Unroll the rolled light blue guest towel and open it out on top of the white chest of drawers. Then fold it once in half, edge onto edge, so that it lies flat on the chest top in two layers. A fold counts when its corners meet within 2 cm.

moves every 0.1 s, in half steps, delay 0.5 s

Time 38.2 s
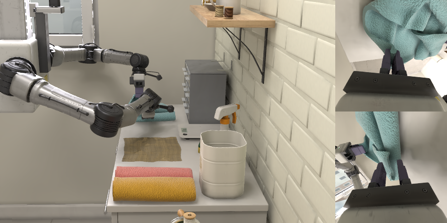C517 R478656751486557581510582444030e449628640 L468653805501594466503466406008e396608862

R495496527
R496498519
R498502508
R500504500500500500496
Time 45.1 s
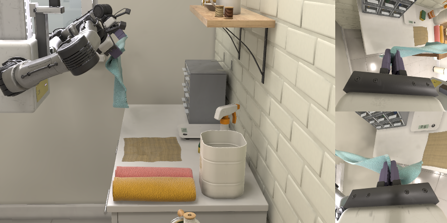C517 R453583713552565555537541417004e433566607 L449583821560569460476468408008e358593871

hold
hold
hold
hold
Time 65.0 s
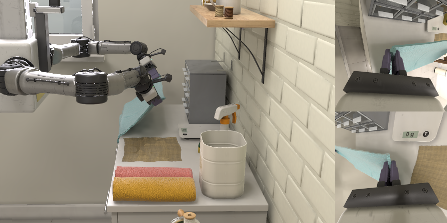C517 R496635711542570557533546418003e444594612 L493636825551575458480463409008e392603864

R532546498497502512500 L528552503500498512500
R527540498498502511500 L524546503501500510500
R520530498498502508500 L517534503500500507500
R513520498 L511522502501500505500
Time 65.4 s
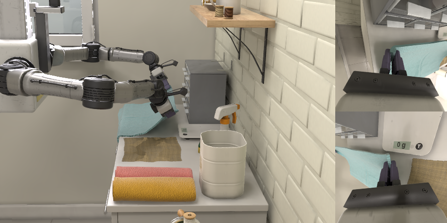C517 R508647712539573556531547417003e447599618 L504649825547578459482463409008e402607859

R507510500499502502500 L506510501
hold
L501500503500498500500
R502500497
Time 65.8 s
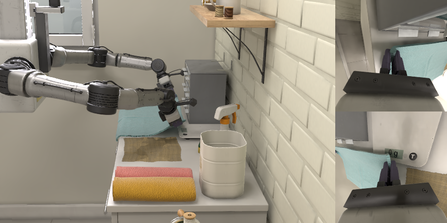C517 R514656712533577555527548417003e449605624 L510660825540582459485461409008e411612853

L499498502
R502500497500500500521 L499498502501500498524
hold
hold
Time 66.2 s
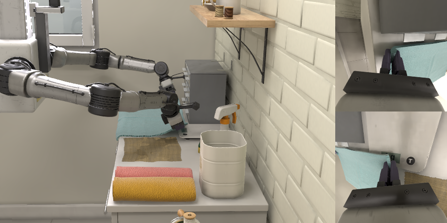C517 R516659712532578554525548416003e450607626 L512663825538583459486461409008e414613851

hold
L500498500
hold
hold
hold
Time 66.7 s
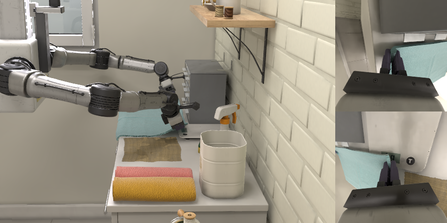C517 R516659712532578554525548416008e450607625 L512663825538583459486462409008e414613851

L500500500500500500503
R498494496497498501500 L496492507500502500500
R493484489496494500507 L489480514502508501505
R483472482493486500500e496476484 L479466523506516501500
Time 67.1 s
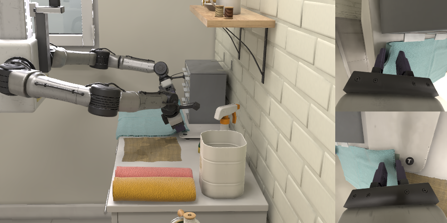C517 R516659712532578554525548416024e450607625 L512663826539583459486462409032e413613851

R472466481487478502511e492472479 L469456524511524502503
R465466484485472502500e497470486 L461460518511528504500
R457476493484468504504 L456468506512532507500e483478513
R451482501482468506500 L454480495514532508500e487480511
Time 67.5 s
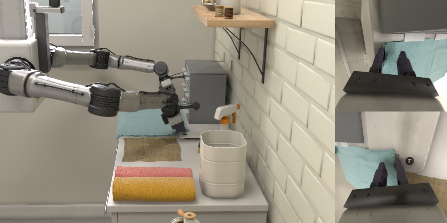C517 R516658711532578553526547416024e449606625 L511662827538583459485462409039e413612852

R450480505481468508504 L454478491515532509504e488478509
R450486505481468508500 L452486490514534511500e489486507
R452484506481468508504 L452482490513534510500e489486507
R453484504481470508500 L451482492513532510500e490482508
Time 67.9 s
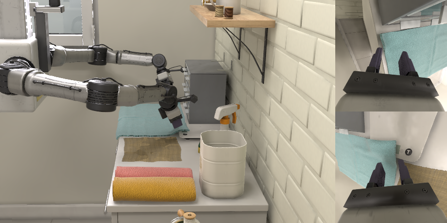C517 R510652708522583551540540417039e448600621 L504654831529587459470468410043e409608855

R450488505483470509504 L454484491515532509504
R451486503482468506500 L454484491515532509500
R451486503484468504500 L454486491514532508500
R453494504484470500500 L453492493513532501500
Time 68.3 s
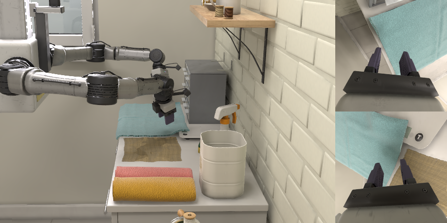C517 R499648708507590542557531424047e449594623 L494649829514592464450475417047e407604857

R451502503485470493500 L452500494514532497500
R451510503486470489500 L451508496514530492500
R452514502486470485500 L452514494512530488500
R454514503487470483500 L454514495511530486500
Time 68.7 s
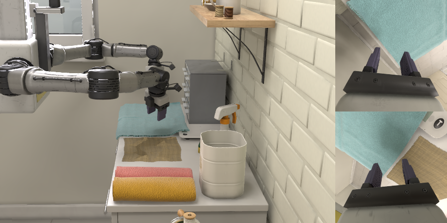C517 R490645709496595532570526434051e450592625 L485646827501596471435479427051e405602858

R453516504489470484500 L455514496514530485500
R453516504489470484500e503486511 L454514495514530485500
R455514505487470483500e503480514 L454514495513530487500
R455514505486470485500e504482516 L454512495511530486500
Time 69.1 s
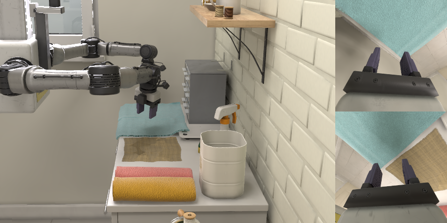C517 R478646710495598518586514451051e450588626 L474646826498598483418489444051e397601862

R455516505486470485500 L455512494511530486500
R456514504489472484500 L456512495513528487500
R458512503490472485500 L458512496513528487500
R466510503491478488500 L467510497509522489500
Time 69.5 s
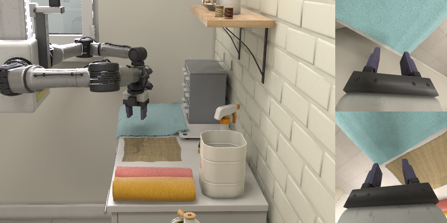C517 R468649710505599510596498471051e450585628 L464649825507599492407503463051e387600866

R476508502493484491500 L476508497506514494500
R487504502496492495500 L489504498502508497500
L497500501501504498500
L500500500
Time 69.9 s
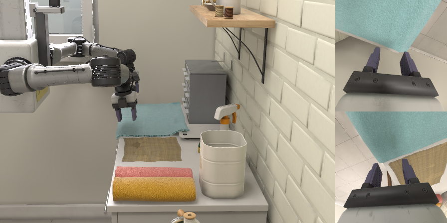C517 R459652711516599503599485493051e451583632 L455652824516599499402516485051e378600869

hold
hold
R499508502500500496500 L497508501500500496500
R496520502500500488500 L494518499501500487503
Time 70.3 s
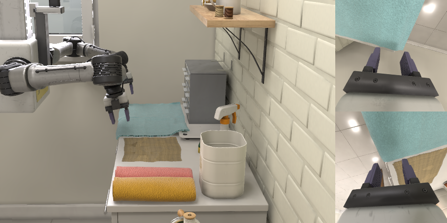C517 R454653712521598501598479504051e452583634 L450653823520598501402520495051e374600869

R490534501500500477500 L485532498500498477500
R486544501501500468500 L479544499501498468500
R484548504501500468500e512526538 L478550498502500466500
R486548503501500471500 L480548498501502471500
